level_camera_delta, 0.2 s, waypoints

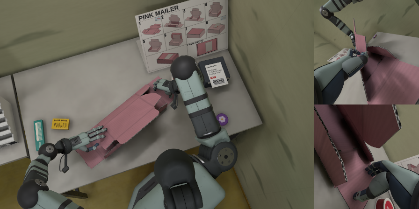R 30 1328 516, -2 100 -1, -84 -1 54, 65, tips 8 1 104, 17 80 105, 3 77 104, -11 80 102. L -276 1296 274, 33 93 19, -81 38 -45, 35, tips 44 -73 64, 29 -111 73, 4 -129 85, -15 -119 85. Base. Camera 2143, 0 95 33, 100 0 0

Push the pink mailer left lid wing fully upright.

R502511497499500500502t505499500i500500500m500502501r500499500 L486488513500497501499t500500500i501501500m499503504r500500500 B500500500
